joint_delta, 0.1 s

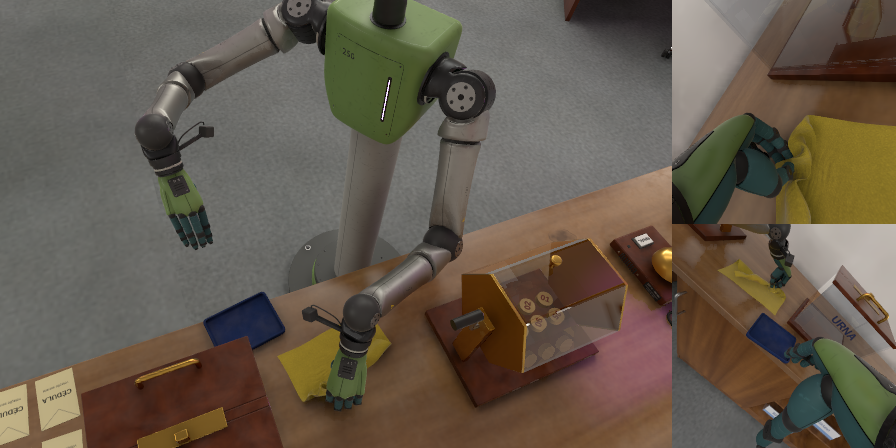R joints 56 36 -44 94 78 -79 -24, 569 -130 170, 1 0 -100, 39 92 0, 96, tips 15 -12 123, 21 106 124, 4 106 125, -13 107 122, -28 104 102. L joints 29 20 -10 85 5 -79 29, 641 327 14, -1 1 -100, -93 -38 1, 1, tips 16 -41 121, 21 -57 124, 4 -57 124, -13 -56 122, -27 -58 110. Camera 928 447 1094, -49 -29 -82, -59 81 6

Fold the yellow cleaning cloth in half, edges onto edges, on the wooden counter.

R500500500499500500500500 L499499499497500501500507t500506502i500499501m500499501r500502500l500502500
